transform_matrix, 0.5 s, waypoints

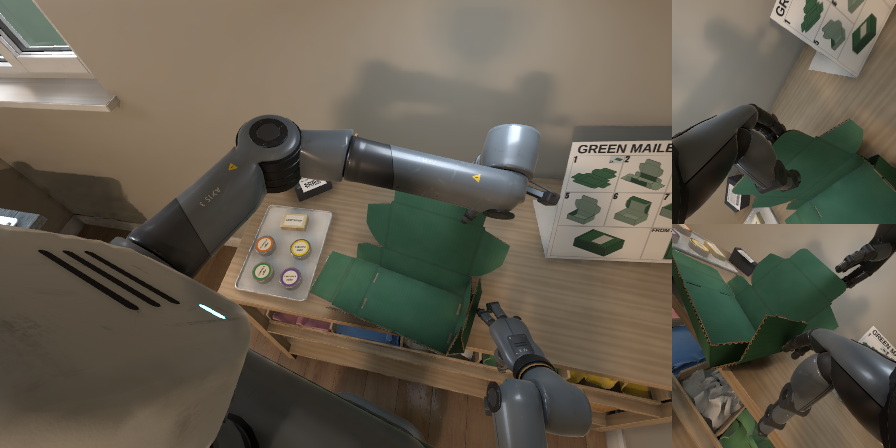R 403 -216 857, 25 8 -97, 82 52 25, 96, tips 17 -13 122, 29 106 123, 6 107 125, -13 40 67. L 584 -92 1039, -27 26 -93, -96 1 28, 48, tips 17 -15 123, 26 -78 124, 6 -81 124, -13 -40 67. Base. Camera 112 -113 1649, 45 36 -82, 44 -89 -15
right matrix: -0.522 0.816 0.249 0.403 0.851 0.520 0.080 -0.216 -0.064 0.254 -0.965 0.857; gripper: 0.096; thumb: 0.017 -0.013 0.122; index: 0.029 0.106 0.123; middle: 0.006 0.107 0.125; ring: -0.013 0.040 0.067
left matrix: -0.081 -0.959 -0.270 0.584 -0.966 0.009 0.259 -0.092 -0.246 0.282 -0.927 1.039; gripper: 0.048; thumb: 0.017 -0.015 0.123; index: 0.026 -0.078 0.124; middle: 0.006 -0.081 0.124; ring: -0.013 -0.040 0.067
base: 0.000 0.000 0.000

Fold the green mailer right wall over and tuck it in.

right matrix: -0.523 0.815 0.249 0.403 0.850 0.520 0.080 -0.216 -0.065 0.253 -0.965 0.857
left matrix: -0.081 -0.960 -0.269 0.584 -0.966 0.009 0.257 -0.092 -0.244 0.280 -0.928 1.038; gripper: 0.033; thumb: 0.017 -0.021 0.123; index: 0.026 -0.068 0.125; middle: 0.006 -0.071 0.124; ring: -0.013 -0.040 0.066
